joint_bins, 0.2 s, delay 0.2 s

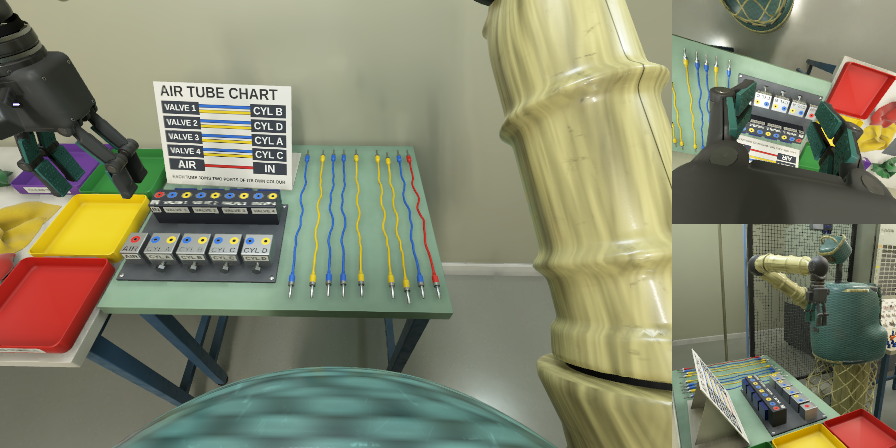R joints 120 -3 95 100 120 88 -76, 434 320 1182, 0 0 -100, 2 100 0, 78. Torso joints 605. Camera 128 1 1450, 65 1 -76, 2 -100 0

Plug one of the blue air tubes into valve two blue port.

127 134 122 131 128 124 144 64 128
